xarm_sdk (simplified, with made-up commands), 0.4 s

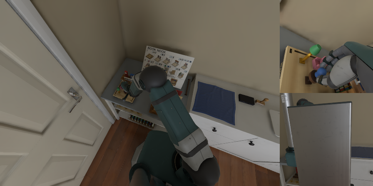R 413 523 847, 18 17 -97, 50 83 24, 18, tips 15 30 125, 24 63 126, 6 63 125. Base. Head 24 60. Camera 1 200 1653, 46 20 -86, 41 -91 0
arm.set_servo_cartesian([412.9, 522.7, 846.5, 166.3, 3.9, 148.0])
arm.set_gripper_position(163)
arm.move_thumb(14.9, 29.8, 124.8)
arm.move_index(24.1, 63.2, 125.5)
arm.move_middle(6.5, 63.1, 124.9)
base.move(0.0, 0.0, 0.0)
head.move(24.0, 59.7)

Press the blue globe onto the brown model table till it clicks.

arm.set_servo_cartesian([412.5, 522.2, 843.8, 166.3, 3.8, 148.1])
arm.set_gripper_position(148)
arm.move_thumb(15.2, 31.4, 124.4)
arm.move_index(23.1, 61.3, 124.8)
head.move(23.9, 59.7)
